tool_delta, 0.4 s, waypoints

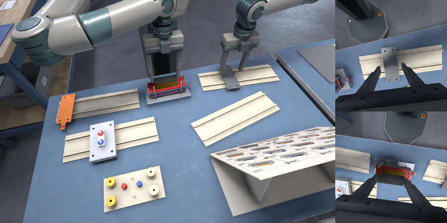R -36 493 508, -2 99 -15, 98 6 21, 93. L 250 546 592, 0 100 0, 99 0 14, 76. Base. Camera 603, -4 82 57, 100 5 0

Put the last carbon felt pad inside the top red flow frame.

R502502521500500500494 L500500500 B500500500
